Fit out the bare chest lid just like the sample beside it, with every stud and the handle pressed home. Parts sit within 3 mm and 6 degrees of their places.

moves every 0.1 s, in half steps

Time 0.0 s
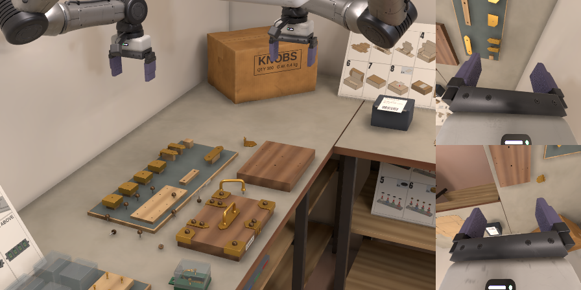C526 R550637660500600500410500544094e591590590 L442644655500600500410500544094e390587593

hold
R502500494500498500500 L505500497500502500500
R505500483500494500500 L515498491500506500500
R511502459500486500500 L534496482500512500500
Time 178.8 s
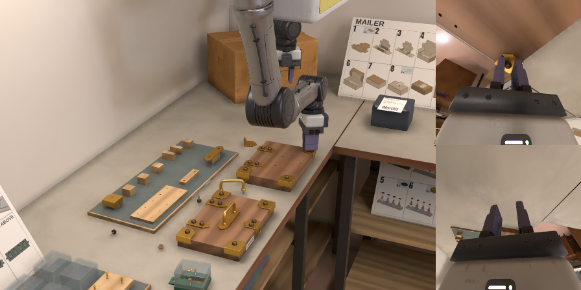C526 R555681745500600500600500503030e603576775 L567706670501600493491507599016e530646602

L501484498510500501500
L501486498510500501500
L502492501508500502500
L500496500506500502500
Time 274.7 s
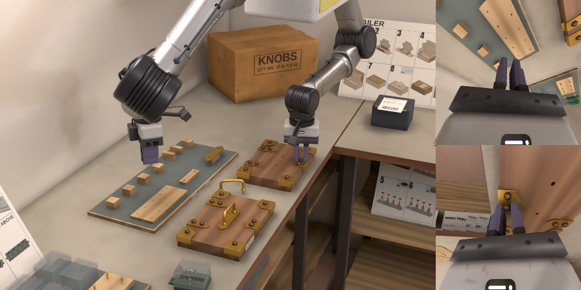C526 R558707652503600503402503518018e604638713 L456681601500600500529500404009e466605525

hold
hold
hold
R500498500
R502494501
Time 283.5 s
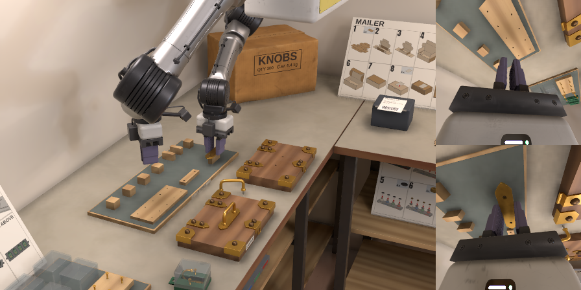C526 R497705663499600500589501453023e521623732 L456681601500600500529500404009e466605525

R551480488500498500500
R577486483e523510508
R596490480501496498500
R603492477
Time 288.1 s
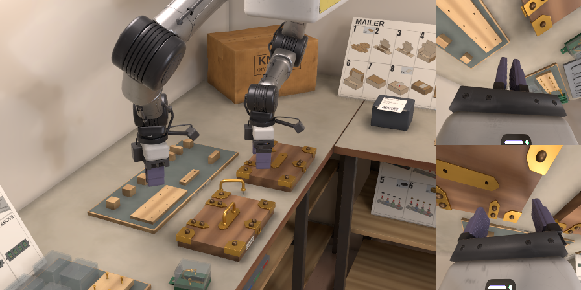C526 R528700638500600500497500400081e554643716 L461681573500600500529500404009e469584510

R469494469500570500500e526518449
R469496469500570500500e524514446
R467496469500570500500e523514444
R467494467500570500500e520510439
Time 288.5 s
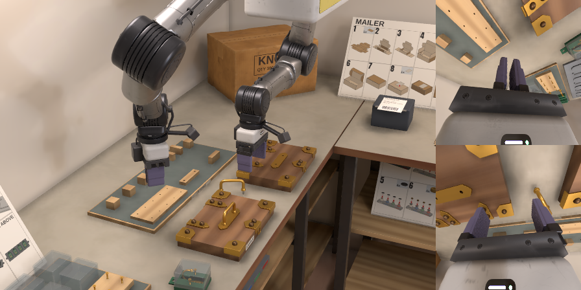C526 R521699631500600500447500415081e559646704 L461681573500600500529500404009e469584510

R467494467502570501500e518508439
R469494467502570501500e517506436
R469496467499570502500e517504436
R469496467499568502500e515500436
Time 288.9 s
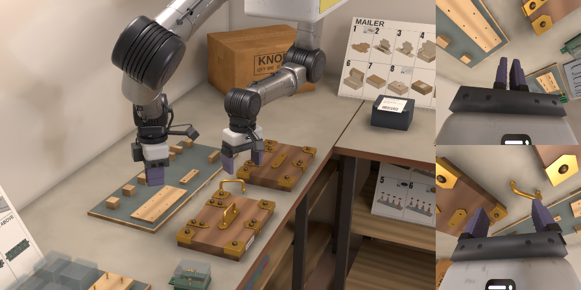C526 R514698624500600500412500453081e563648691 L461681573500600500529500404009e469584510

R469496469500568500500e511498435
R470502472500562500500e507496440
R477508475500552500500e505496450
R486510484502532501500
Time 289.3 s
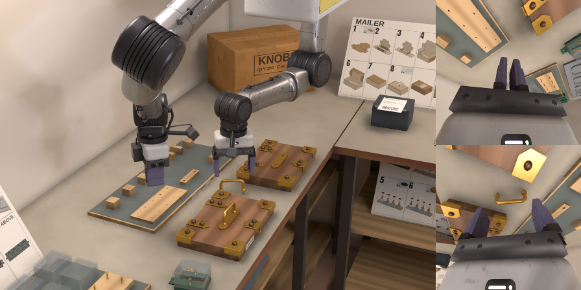C526 R509699618501600500400501493081e565647678 L461681573500600500529500404009e469584510

R493510494501516502500
R496506499499506502500
R500502500
hold
hold
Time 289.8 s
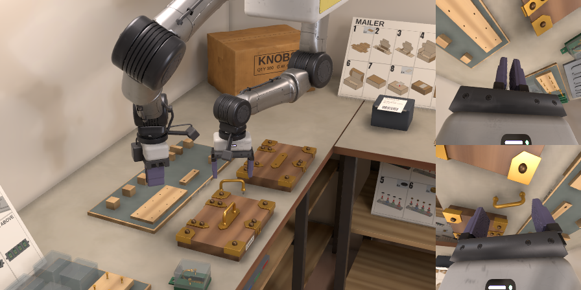C526 R508700618500600500400500497081e565647676 L461681573500600500529500404009e469584510

hold
R500502500
hold
R500500500
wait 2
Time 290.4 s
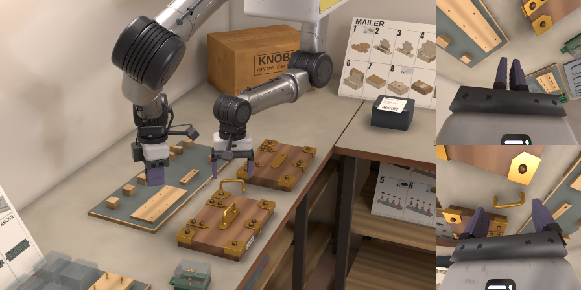C526 R508700618500600500400500497081e565647676 L461681573500600500529500404009e469584510

R500506500
R500514500
R498526499500498500500
R498534499
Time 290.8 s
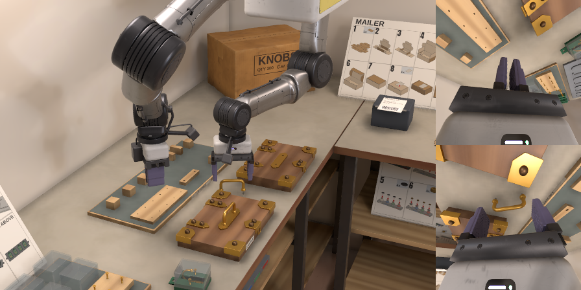C526 R508703617500600500400500497081e564647675 L461681573500600500529500404009e469584510

R498532499
R500526500
R500518500
R500512500
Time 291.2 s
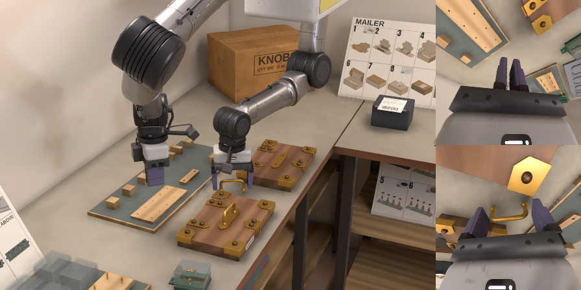C526 R508709617500600500400500496081e564647675 L461681573500600500529500404009e469584510

hold
hold
R500500500500500500479
hold
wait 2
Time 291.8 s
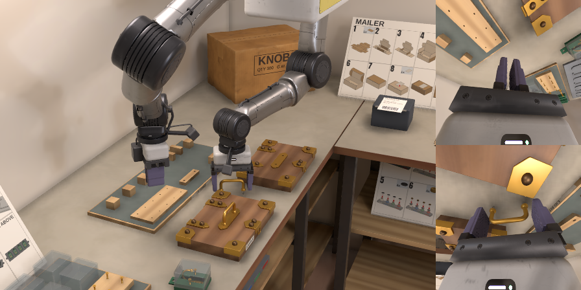C526 R508710617500600500400500496078e564647674 L461681573500600500529500404009e469584510

hold
hold
hold
hold
R500492500
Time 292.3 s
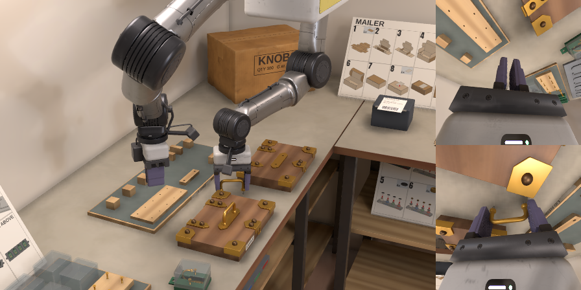C526 R508710617500600500400500496066e564647674 L461681573500600500529500404009e469584510

R502482501500500500490
R505466503500498500500e503502511
R508456508500494500500e505502520
R522458526500480500500e515506539
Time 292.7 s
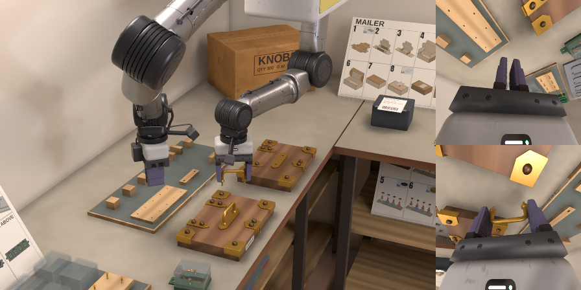C526 R509702619500600500400500493066e565647677 L461681573500600500529500404009e469584510

R540470544501462498500e523508562
R560480561501446498500e529506588
R570486572500436500500e530500605
R576488580500432500500e530494615
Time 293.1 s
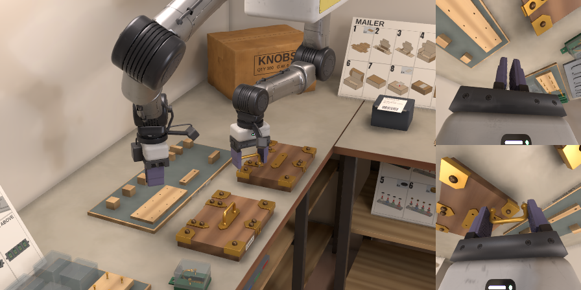C526 R522698632499600500411500453066e571648694 L461681573500600500529500404009e469584510

R578488582501430498500e525486618
R576488580501430498500e520478615
R575490577500434500500e519470608
R564502564500444500500e515472587
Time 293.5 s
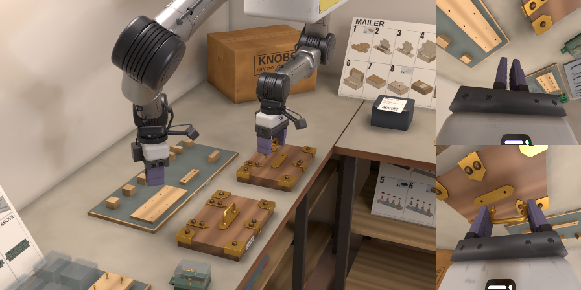C526 R538695649499600500444500417066e576644718 L461681574501600500529500404009e469584510

R547516548501458498500
R524522525499476498500
R508518508
R502512501500498500500
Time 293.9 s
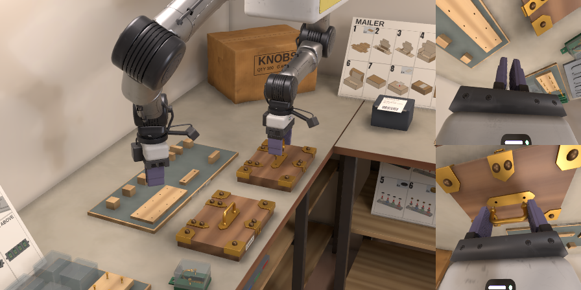C526 R543699654501600500457500410066e577640727 L461681573500600500529500404009e469584510

hold
hold
R498500499
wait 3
R500502500
R498504499
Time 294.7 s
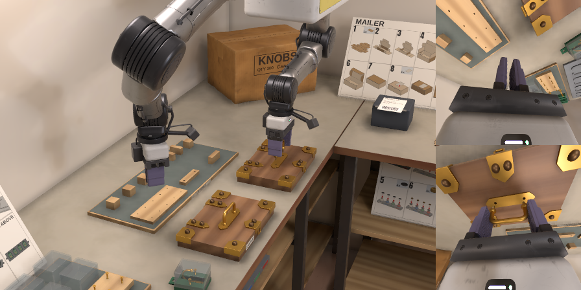C526 R543700653500600500458500409066e577641727 L461681573500600500529500404009e469584510

R498508499
R498512499
R501514498
R501512498
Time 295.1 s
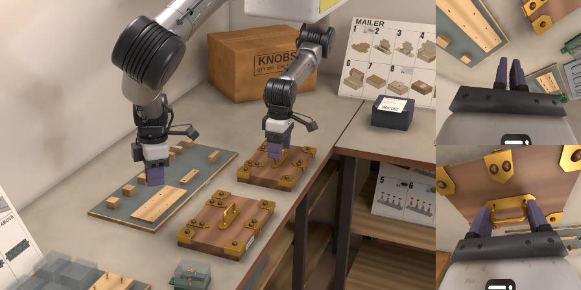C526 R542702653500600500458500409066e577641726 L461681574500600500529500404009e469584510

R501510498
R501512498
hold
hold
R502512499
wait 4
R502508499
R502502499
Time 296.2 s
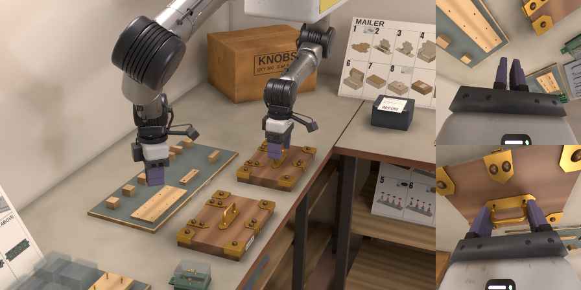C526 R542702653500600500458500409066e577641726 L461681574500600500529500404009e469584510

R502492499
R502482499
R502480501
R500486500
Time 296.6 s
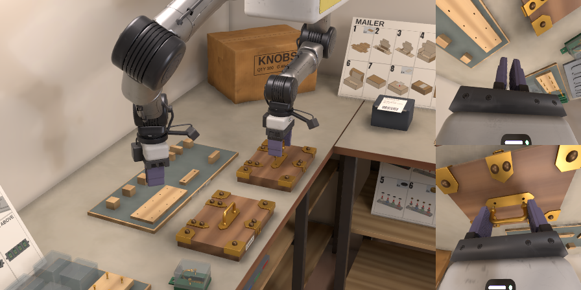C526 R543699653500600500458500409066e578641726 L461681573500600500529500404009e469584510

hold
R498498499
hold
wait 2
R500498500
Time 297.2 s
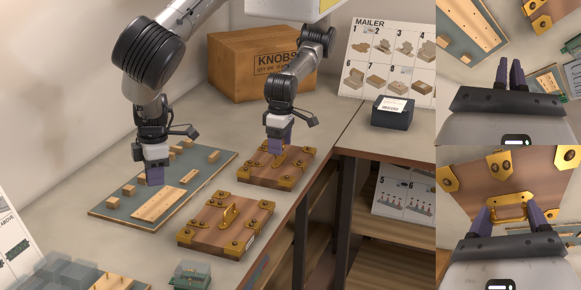C526 R543698653500600500458500409066e578641726 L461681573500600500529500404009e469584510

hold
R499500502
Re491498504
hold
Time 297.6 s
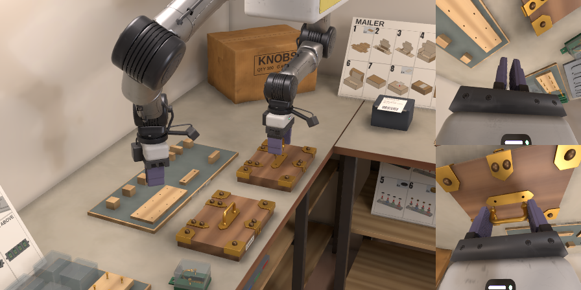C526 R543698653500600500457500409066e577641727 L461681573501600500529500404009e469584510

hold
R501504498
R502508501
R502514501
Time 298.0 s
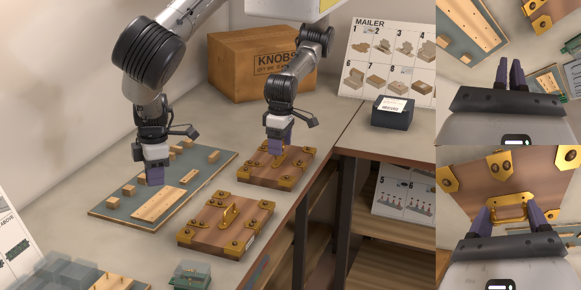C526 R543699653500600500458500409066e577640727 L461681573500600500529500404009e469584510

R500518500
R500518500
R500516500501498498500
R500510500
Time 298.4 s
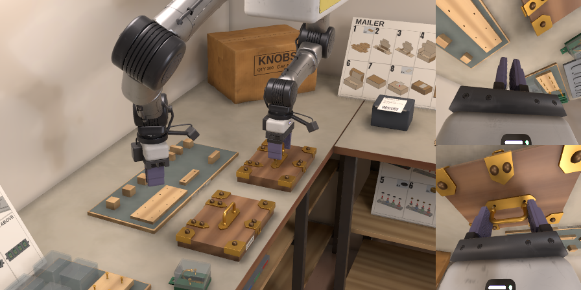C526 R543702653501600500458500409066e577641726 L461681574500600500529500404009e469584510

R500512500
R502512501500500500500
hold
R502514501
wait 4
R502508501
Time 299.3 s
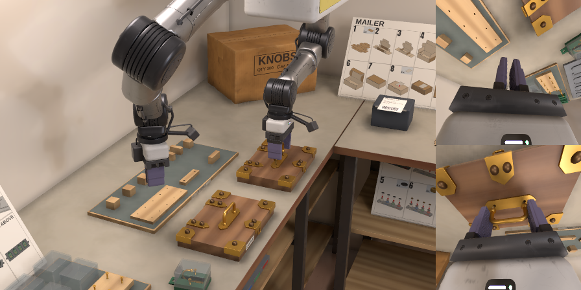C526 R543702653501600500458500409066e577641726 L461681574500600500529500404009e469584510

R502504501
R502492501
R502482501
R502480501
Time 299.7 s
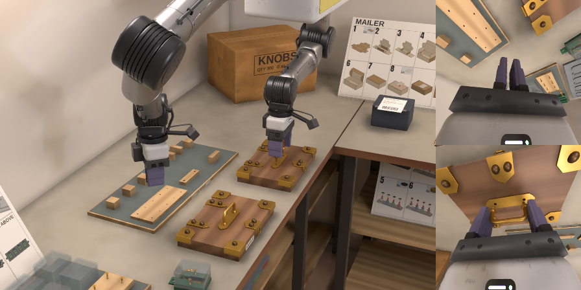C526 R543700653501600500458500409066e577641726 L461681573501600500529500404009e469584510

R500486500
hold
hold
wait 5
R500502500
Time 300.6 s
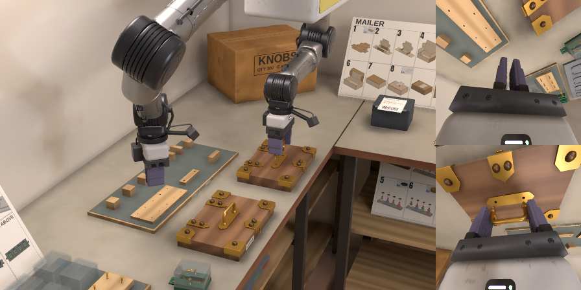C526 R543699653501600500458500409066e577640726 L461681573500600500529500404009e469584510

R498506499
R500514500
R500518500
R502518501
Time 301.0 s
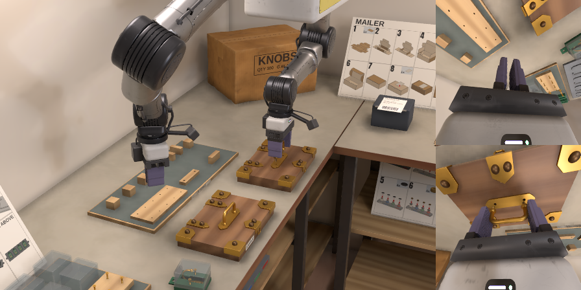C526 R543701653501600500458500409066e577641726 L461681573500600500529500404009e469584510

R502514501
R501510498
hold
R500512500
